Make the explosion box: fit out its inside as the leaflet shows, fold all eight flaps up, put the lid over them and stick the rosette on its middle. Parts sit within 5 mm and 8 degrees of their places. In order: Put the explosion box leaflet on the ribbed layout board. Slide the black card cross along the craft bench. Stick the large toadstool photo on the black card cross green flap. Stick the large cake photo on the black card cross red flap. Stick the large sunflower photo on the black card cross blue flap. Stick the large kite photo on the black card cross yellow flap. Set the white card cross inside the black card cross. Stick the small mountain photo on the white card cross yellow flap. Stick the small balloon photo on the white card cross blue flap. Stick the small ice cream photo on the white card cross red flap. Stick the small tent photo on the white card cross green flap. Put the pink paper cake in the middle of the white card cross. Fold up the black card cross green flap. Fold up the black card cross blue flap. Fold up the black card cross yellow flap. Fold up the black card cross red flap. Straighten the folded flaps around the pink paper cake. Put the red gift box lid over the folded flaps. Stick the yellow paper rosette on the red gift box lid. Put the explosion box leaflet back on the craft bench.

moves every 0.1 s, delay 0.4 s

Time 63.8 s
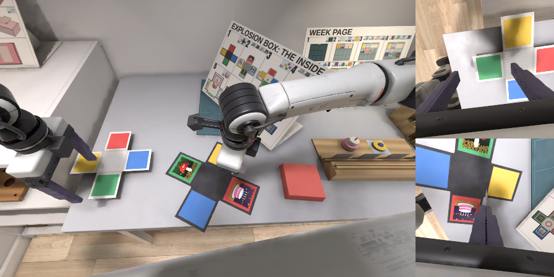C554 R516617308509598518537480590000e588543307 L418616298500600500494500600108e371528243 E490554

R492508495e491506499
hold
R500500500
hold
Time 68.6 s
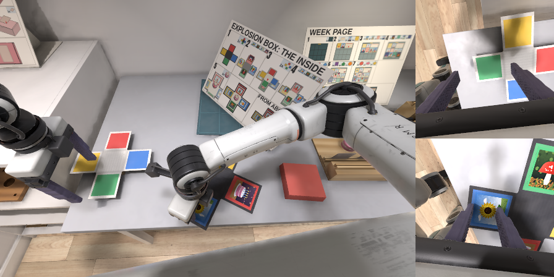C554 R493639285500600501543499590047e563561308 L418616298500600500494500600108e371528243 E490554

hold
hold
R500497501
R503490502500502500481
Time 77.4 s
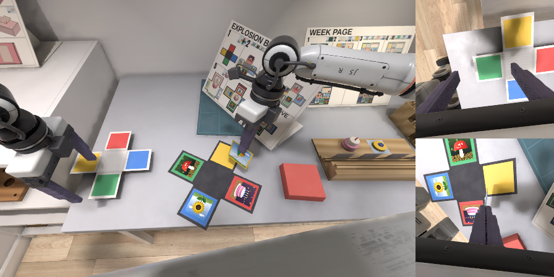C554 R523614320488598484564520574000e601545301 L418616298500600500494500600108e371528243 E490554

R499505501500499501500
hold
hold
R504501502501501500500
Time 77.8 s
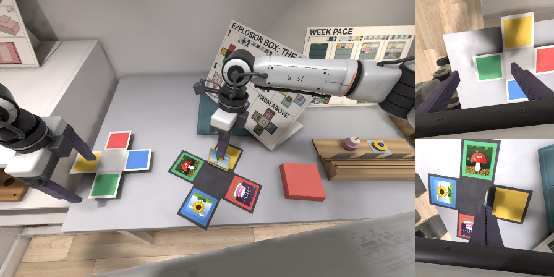C554 R511623320492598481543521588000e587549307 L418616298500600500494500600108e371528243 E490554

R507504504501502500500
R508505508
R508505513
R508505517
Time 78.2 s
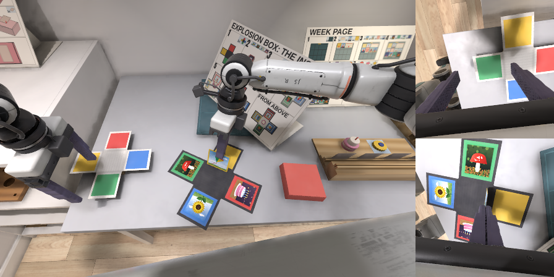C554 R510624321491598481542521588000e586550307 L418616298500600500494500600108e371528243 E490554

R509507518
R508508516
R506509513
R504510510
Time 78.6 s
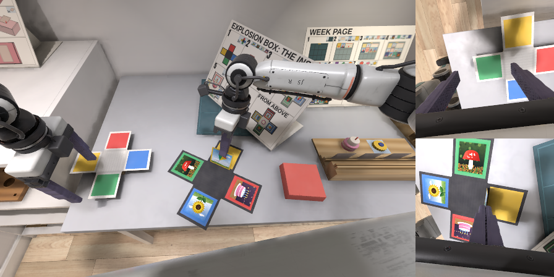C554 R514626324491598482544520588000e588550306 L418616298500600500494500600108e371528243 E490554

R504511508
R503510506
R502509504
R501506502
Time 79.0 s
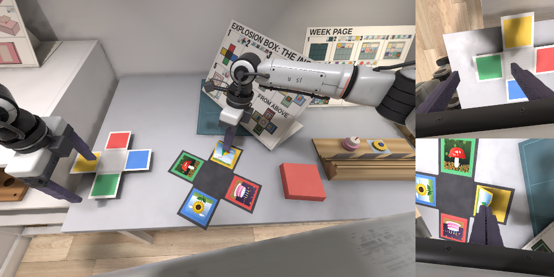C554 R517629331491598481544521587000e587551306 L418616298500600500494500600108e371528243 E490554

hold
hold
hold
R502500500
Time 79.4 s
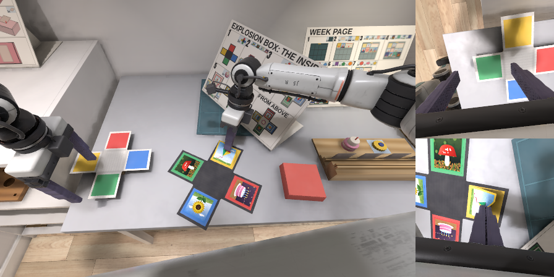C554 R518634334491598482544521588000e586553306 L418616298500600500494500600108e371528243 E490554

R503502501
R502504502
R501507502
R501508502
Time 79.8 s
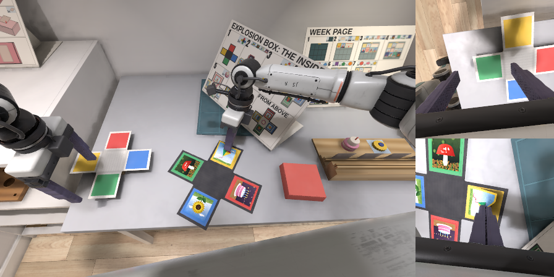C554 R518634334491598482544520588000e586553306 L418616298500600500494500600108e371528243 E490554

R501507501
R500507501
R500506500
R500504500
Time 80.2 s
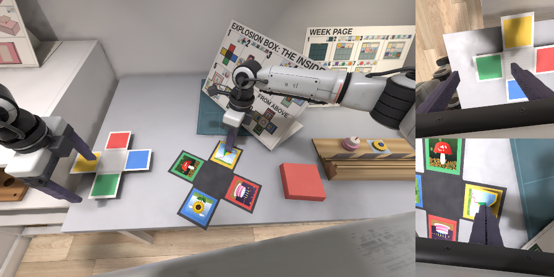C554 R519636335491598482544520588000e586554306 L418616298500600500494500600108e371528243 E490554

R500503500500500500530
R500501499504500498500
R500499499508500496500
R500498499509500495500
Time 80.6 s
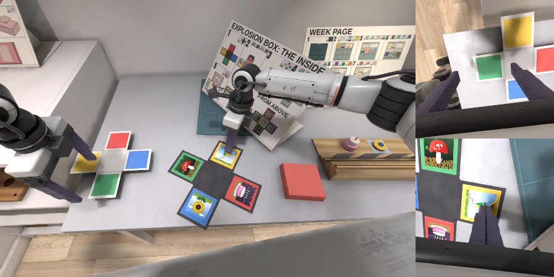C554 R519638335491598482544520587000e586555306 L418616298500600500494500600108e371528243 E490554

R499496501509500496523
hold
R500499500
hold
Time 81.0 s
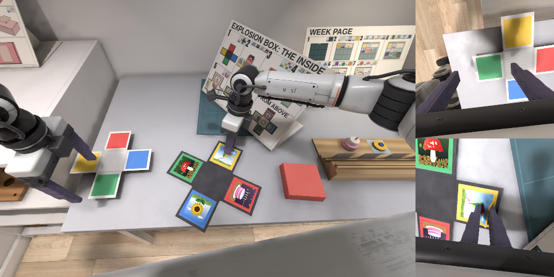C554 R519638334494599487544514588027e587554306 L418616298500600500494500600108e371528243 E490554

R500500499500500499500
R498501497502500499500
R497503494504500499497
R497506492503500499507
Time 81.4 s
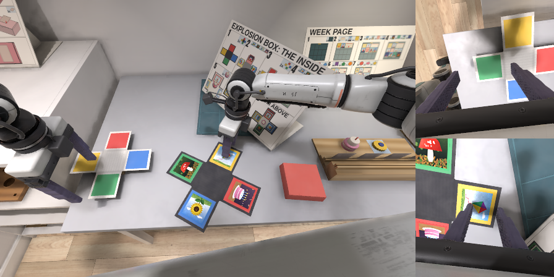C554 R519637335498600495545505589050e587553306 L418616298500600500494500600108e371528243 E490554

R497507493502500499500
R497507496501500499500
R499507499
R500506500
